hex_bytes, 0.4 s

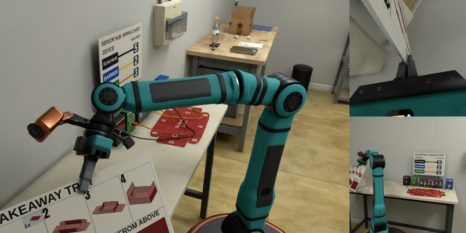R -199 512 614, -17 72 -68, 56 -49 -67, 3. Base. Camera 767, 2 45 89, 100 -5 0

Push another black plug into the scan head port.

8985CD53B7098EA6BDFFF800800800
